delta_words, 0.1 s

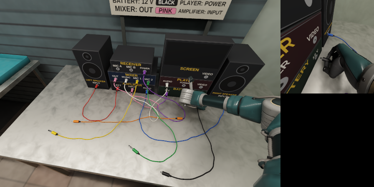R 348 627 492, 8 86 51, 99 0 -15, 2, tips 18 34 106, 18 57 108, 7 45 63, -10 43 56, -22 42 51. Base. Camera 651, 0 74 67, 100 0 0

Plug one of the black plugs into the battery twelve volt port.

R away 3 tipaway 0 close 2t501507497i501493497m500500501r500500500l500500500 B500500500
